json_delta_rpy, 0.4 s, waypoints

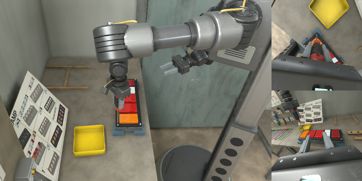R 333 -16 201, 69 69 -20, 71 -71 0, 41. L 437 315 198, 0 0 -100, 89 -45 0, 32. Base. Camera 94 1015 967, 27 -70 -66, -91 -40 6

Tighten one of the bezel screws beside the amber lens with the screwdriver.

{"right": {"position": {"x": 0.5, "y": 0.4, "z": -0.9}}, "left": {"position": {"x": 0.9, "y": 0.6, "z": 4.9}, "rotation": {"roll": 0.1, "pitch": 0.0, "yaw": -15.0}, "grip": 0.00}}
